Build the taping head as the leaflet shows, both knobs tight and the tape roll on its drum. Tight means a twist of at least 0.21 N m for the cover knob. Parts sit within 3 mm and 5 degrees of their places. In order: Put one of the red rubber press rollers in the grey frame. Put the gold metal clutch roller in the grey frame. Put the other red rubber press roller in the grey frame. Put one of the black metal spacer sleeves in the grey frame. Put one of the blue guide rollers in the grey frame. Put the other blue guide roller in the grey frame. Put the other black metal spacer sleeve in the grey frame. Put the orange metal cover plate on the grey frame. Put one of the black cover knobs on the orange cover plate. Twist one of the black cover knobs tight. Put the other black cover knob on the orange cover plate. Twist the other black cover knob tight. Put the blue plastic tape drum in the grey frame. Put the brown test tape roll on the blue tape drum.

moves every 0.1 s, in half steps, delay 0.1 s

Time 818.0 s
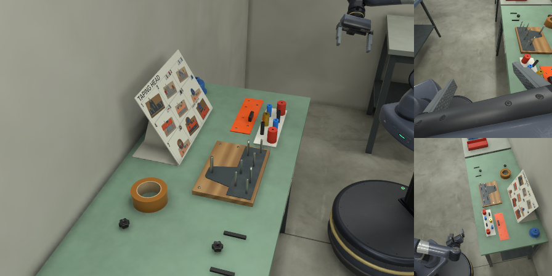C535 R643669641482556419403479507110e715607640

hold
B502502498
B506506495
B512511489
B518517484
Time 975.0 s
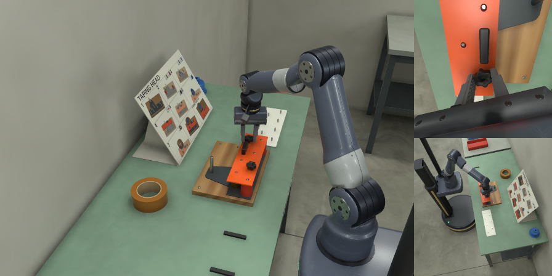C535 R538724565501600500402501520031e574621503

R502500501499608502500
R502500501499608502500
R502500501499608502500
R502500501499606502500
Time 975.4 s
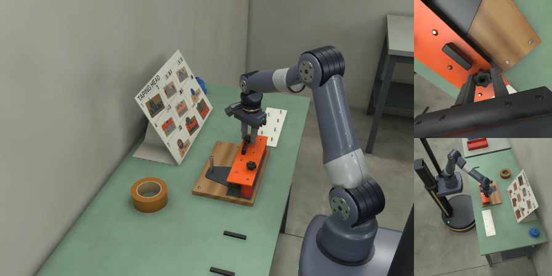C535 R538724565500600499456501590031e574621504

R503500500500606500500
R503500500500608500500
R503500500500608500500
R503500500500608500500
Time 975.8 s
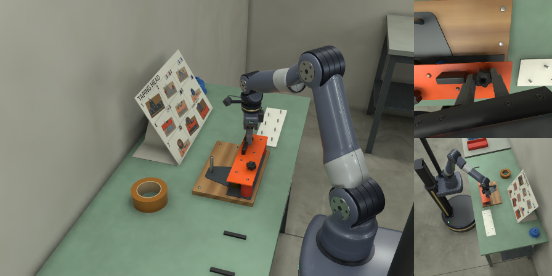C535 R538724565500600500525500597031e574621503

R503500500499606502500
R503498500499582502510
R503498500497540500505
hold
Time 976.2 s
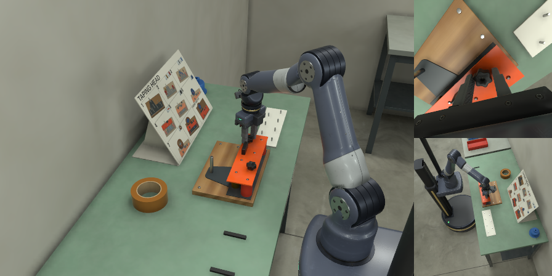C535 R539724566500600499574501567036e574621504

R501500498500500500500
R501500498502474501500
R500498500502432501500
R500498500501402498500
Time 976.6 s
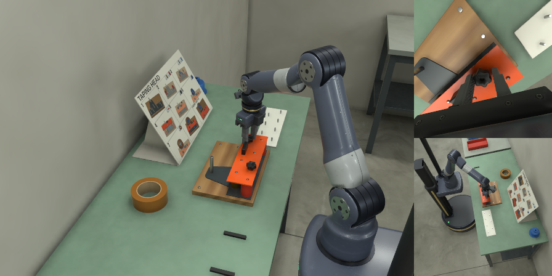C535 R539724566500600500556501583036e575621503

R501500498501392498500
R500500497500390500500
R501498498502390501500
R500498500502392501500
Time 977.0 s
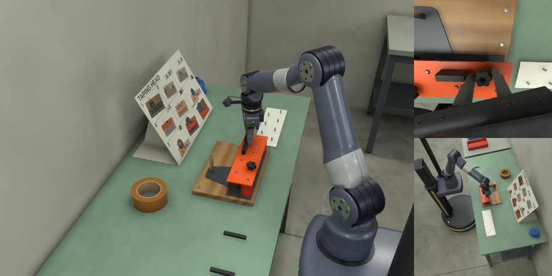C535 R539724565500600500467500594036e574621503

R500500500500390500500
R501500498500392500500
R501498498502392501500
R501498498502392501500
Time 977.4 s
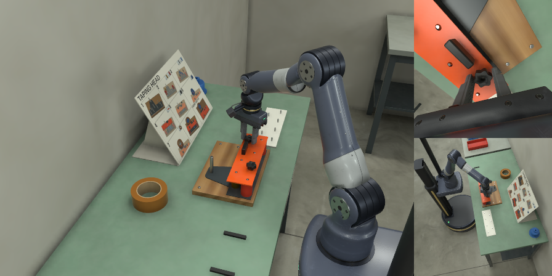C535 R539724565500600500413500550036e574621503

R501500498501390498500
R500500500501392498500
R500500500500390500500
R501498498500392500500
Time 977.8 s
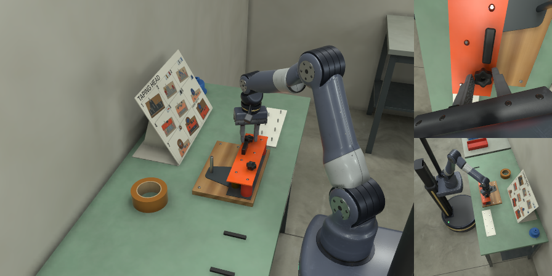C535 R538724565500600499405500470036e574621504

R501498498502390501500
R501498498502390501500
R502500501503392500500
R501500498501390498500
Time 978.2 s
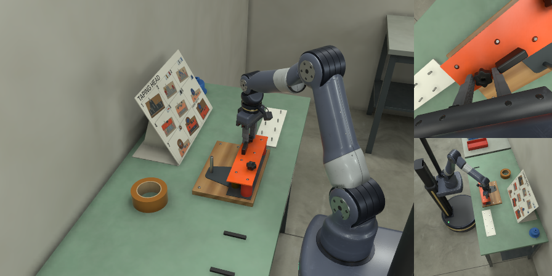C535 R539724566500600500458500409036e574621503

R501500498500392500500
R500498500500390500500
R500498500502394501500
R501498498502390501500
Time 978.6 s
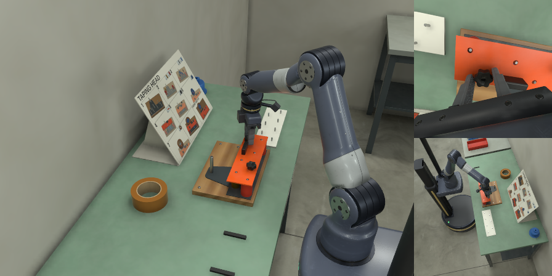C535 R538724566500600499538499407036e574621504

R501498498503392500500
R501500498503392500500
R501500498500392500500
R501500498500416500500
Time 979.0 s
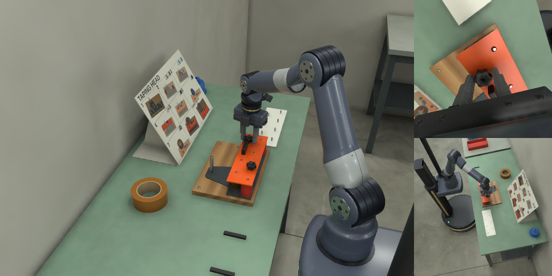C535 R539724565500600499594500465036e574621504

R500498500500460500500
hold
hold
R501500498502500501500
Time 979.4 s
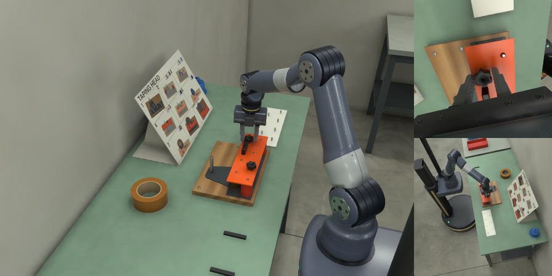C535 R538724565500600499598500482036e574621504

hold
hold
R500498500500500500464
hold
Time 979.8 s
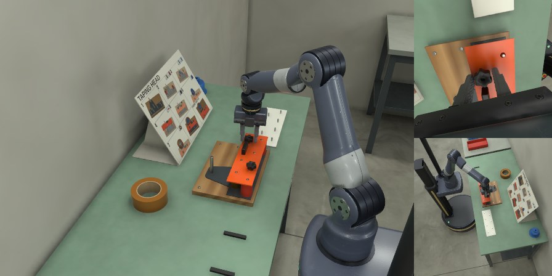C535 R538724565500600500598500482031e574621503

R501500498
hold
R501500498500524500500
R501500498498564499500
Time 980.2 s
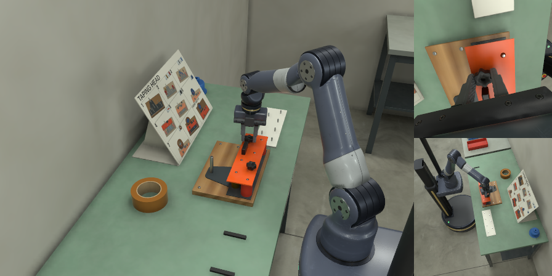C535 R538724565500600500597500475030e574621503

R501500498498590499500
R501500498500600500500
R501500498500600500500
R503500500499600502500
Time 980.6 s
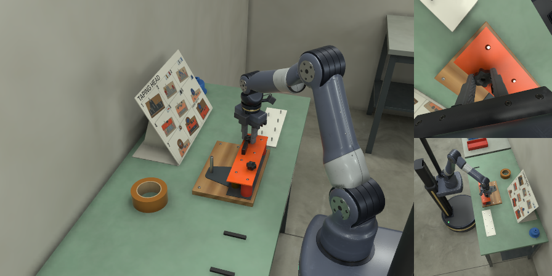C535 R538724565500600500557500418030e574621503

R502500501499602502500
R502500501498602499500
R502500501498602499500
R502500501497600500500
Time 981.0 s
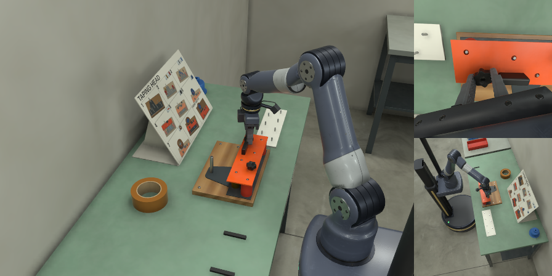C535 R538724565500600500484500401030e574621503

R502500501499600502500
R502500501499600502500
R502500501499600502500
R502500501499600502500
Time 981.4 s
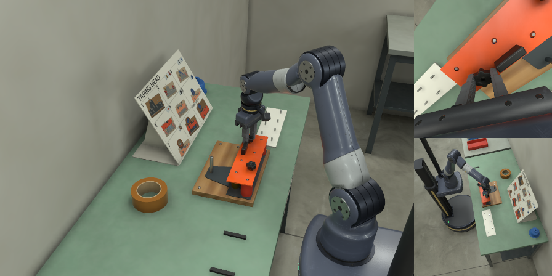C535 R538724565500600500420500440030e574621503

R502500501499600502500
R503500500499602502500
R503500500499604502500
R503500500499602502500
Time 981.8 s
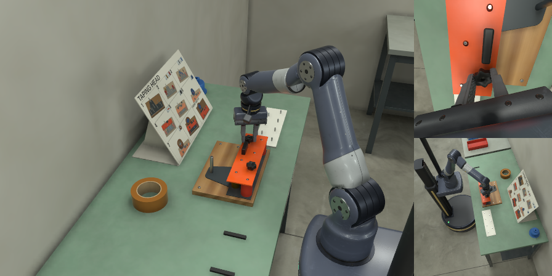C535 R538724565501600500401501512030e574621503

R503500500499600502500
R503500500499600502500
R503500500499588502500
R503500500499560502500
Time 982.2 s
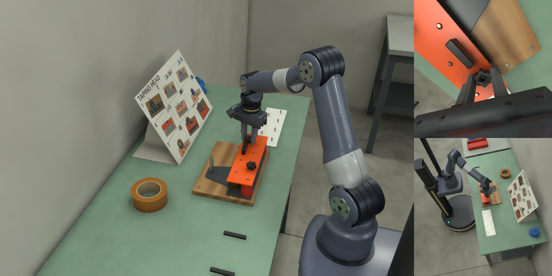C535 R538724565500600500437500577030e574621503

R503500500499544502500
R503500500499540502500
R503500500500538500500
R503500500500538500500
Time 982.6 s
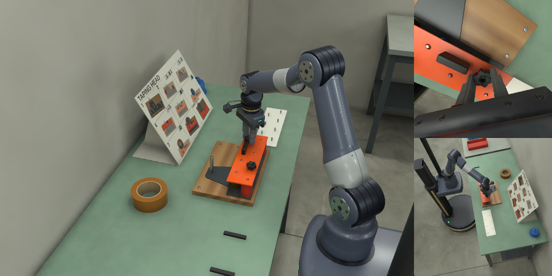C535 R538724565500600500458500591030e574621503

R503500500500530500500
R503500500500516500500
R501498498500498500500
hold
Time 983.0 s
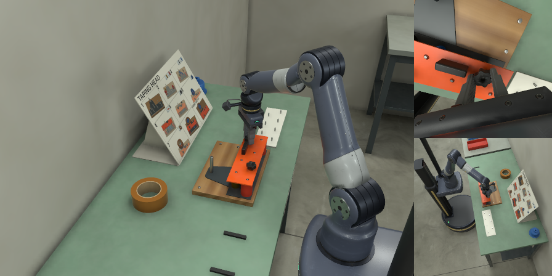C535 R538724565500600500468500595030e574621503

hold
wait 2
R501498498500498500510
R501498498500498500506
hold
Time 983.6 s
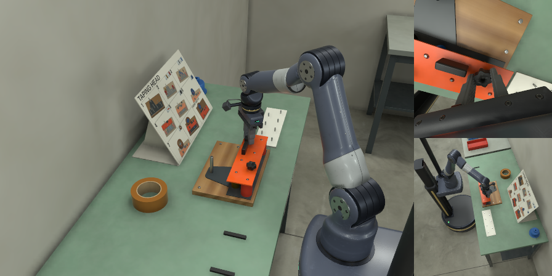C535 R538724565500600500467500594037e574621503

R500500500
hold
R500492500
R501482498
R501468498
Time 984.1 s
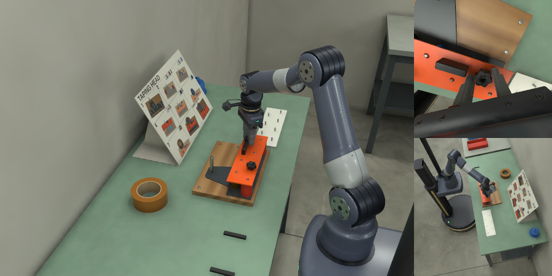C535 R538723565500600500467500594036e575621503

R501458498
R501462498
R501474498
R500488500
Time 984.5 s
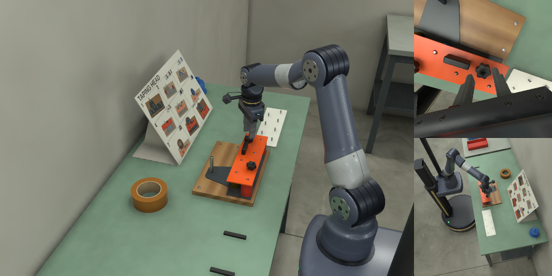C535 R538716565500600500467500594036e576619500

hold
hold
hold
B500498500
B500491500
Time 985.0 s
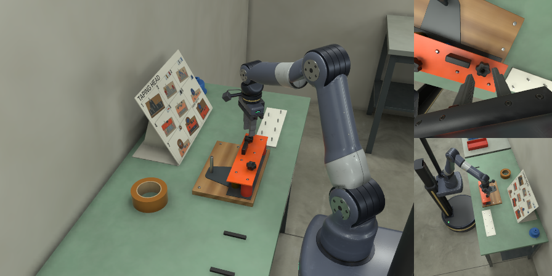C535 R538715565500600500467500594036e576619500

B500481500
R503500502 B500470500
B500461500
B501453501
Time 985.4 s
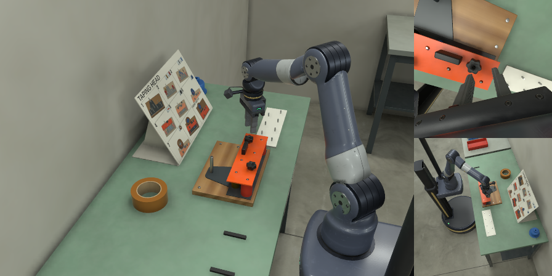C535 R541715574500600500467500594036e580619512

B501445501
B501439500
B500435500
B500433501
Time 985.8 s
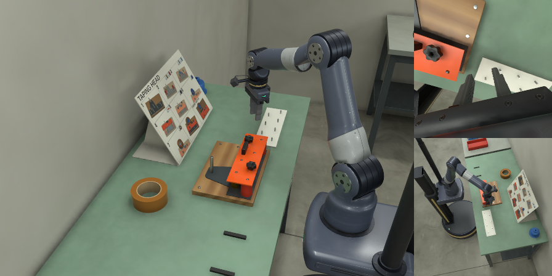C535 R548715598500600500467500594036e587619536

B501434501
B501435500
B501437500
B500441501
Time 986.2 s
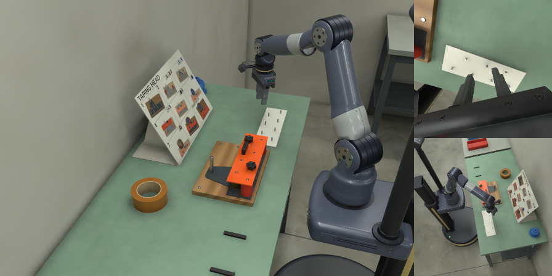C535 R557715626500600500467500594036e596619564

B500447501
B500454500
B501463500
B501472500
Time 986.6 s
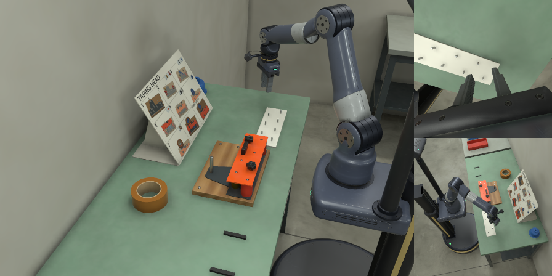C535 R563715647500600499466501594036e602619583

B500483500
B500493500
hold
hold
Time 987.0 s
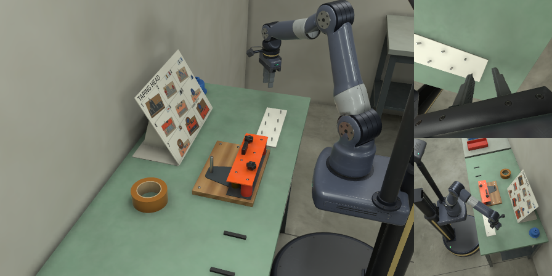C535 R565715653500600500466500594036e603619587

hold
hold
R485500506501504506510
R467504517502508511500
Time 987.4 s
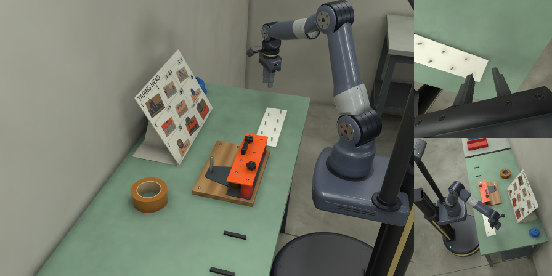C535 R565715653500600500467500594037e603619588

R443508532499516517500
R422508543501522526500
R411508548501522528500
R411508548500522530500
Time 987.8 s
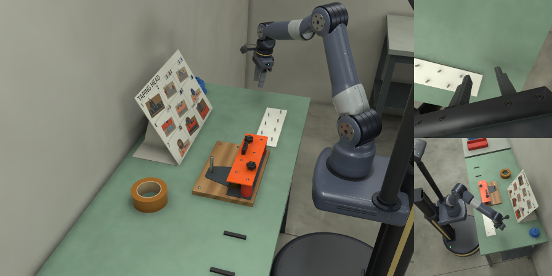C535 R550717661485599501480496598046e598625595

R411508550501524531500
R410508552501526531500
R411506550501524531500
R411506550503524530500
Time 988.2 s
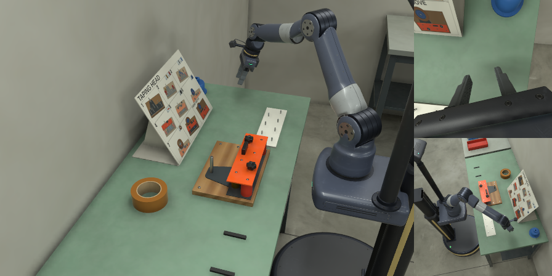C535 R531719672464593506499493600046e592633603

R411506550503524530500
R412506549501524531500
R413506552503524532500
R414504553503524532500
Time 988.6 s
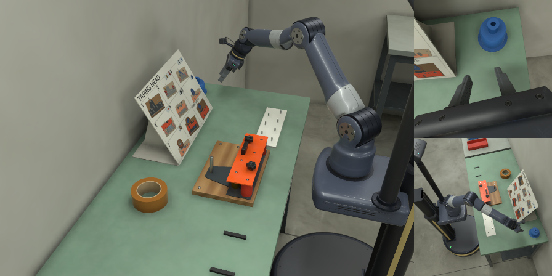C535 R511721683447583515518494598046e585644609

R416504551501524531500
R418504548501524528500
R436502537503518522500
R459498524502512517500
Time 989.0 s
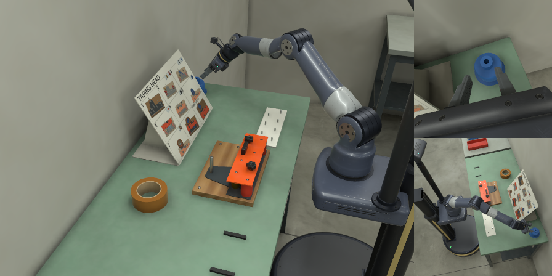C535 R493723694434571526535499594046e578656614

R480496513
hold
hold
hold
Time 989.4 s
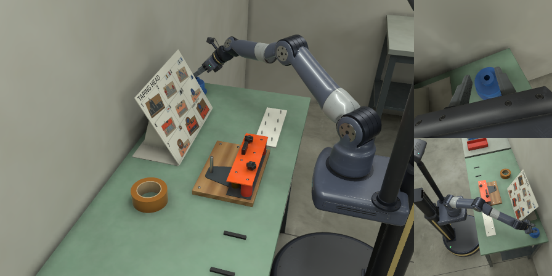C535 R489723696432567529539500592046e577658614

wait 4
R503496500
hold
hold
hold
R500508500
R498520503
R494532505
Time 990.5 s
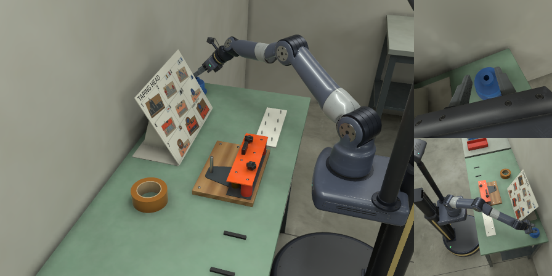C535 R489724697432567528539500592046e577660615

R494534505502502501500
R495532504
R497522500
R498510499
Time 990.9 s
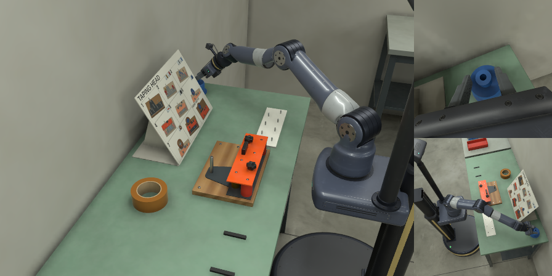C535 R487732698432567529539500592046e575665616

hold
R501498498
R503498500500500500460
R503498500500500500460
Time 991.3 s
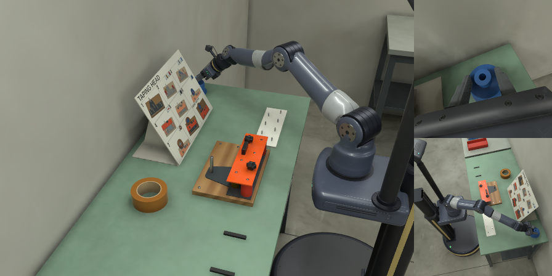C535 R487732698432567529539500592044e575666616

R501498498500500500460
hold
hold
hold
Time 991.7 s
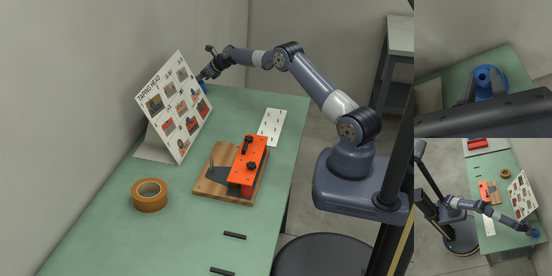C535 R487732698432567529539500592028e575666616

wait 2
R501482498
R502462497
R503428500
R505406496
R519398492500498500500
